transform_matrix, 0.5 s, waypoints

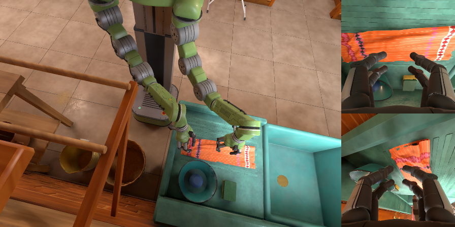R 577 352 88, 31 40 -86, -92 34 -18, 19, tips 19 -17 146, 18 17 146, -18 17 147, -18 -17 147. L 546 549 93, 14 0 -99, 0 100 0, 50, tips 18 33 147, 18 -33 147, -18 -33 147, -18 33 147. Camera 790 251 938, -40 -4 -91, -21 98 6
right matrix: -0.226 -0.922 0.313 0.577 -0.852 0.343 0.395 0.352 -0.472 -0.177 -0.864 0.088; gripper: 0.019; thumb: 0.019 -0.017 0.146; index: 0.018 0.017 0.146; middle: -0.018 0.017 0.147; ring: -0.018 -0.017 0.147
left matrix: -0.990 -0.001 0.140 0.546 -0.001 1.000 0.001 0.549 -0.140 0.001 -0.990 0.093; gripper: 0.050; thumb: 0.018 0.033 0.147; index: 0.018 -0.033 0.147; middle: -0.018 -0.033 0.147; ring: -0.018 0.033 0.147

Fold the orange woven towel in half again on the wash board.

right matrix: -0.227 -0.922 0.312 0.558 -0.852 0.344 0.395 0.313 -0.472 -0.176 -0.864 0.109; gripper: 0.039; thumb: 0.019 -0.027 0.146; index: 0.018 0.028 0.146; middle: -0.018 0.027 0.147; ring: -0.018 -0.028 0.147
left gripper: 0.051; thumb: 0.018 0.034 0.147; index: 0.018 -0.033 0.146
